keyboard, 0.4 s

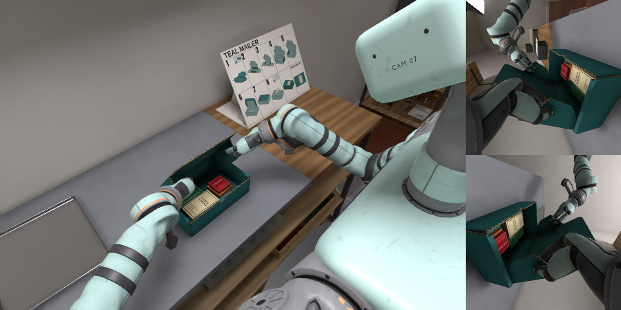R -9 584 633, -58 68 45, -70 -13 -70, 0, tips 13 27 104, 17 36 103, 4 40 104. L -146 588 495, -42 69 59, -73 13 -67, 0, tips 14 -30 104, 18 -40 104, 4 -42 103. Base. Camera 1575, 0 68 73, 100 0 0

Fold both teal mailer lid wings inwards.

R> d7 f17 s7 i7 j7 L> d7 f18 s8 i8 j8 middle 0 -1 1
